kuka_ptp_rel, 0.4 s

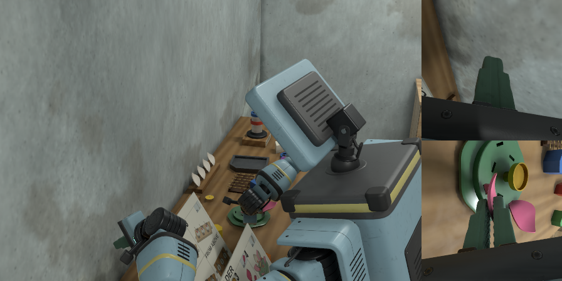R joints 98 40 -110 104 -141 98 44, 516 -326 82, 38 -63 -68, 33 -59 74, 6. L joints 92 75 -62 127 -128 64 -37, 531 333 341, 82 -8 -57, 57 -4 82, 0. Torso joints 470. Base. Camera -265 1098 1096, 51 -76 -40, -84 -54 -2

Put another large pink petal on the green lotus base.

R: PTP_REL {A1 -0.40, A2 0.18, A3 -0.22, A4 -0.29, A5 -0.43, A6 -0.51, A7 0.08}
R: GRIP(0.2)
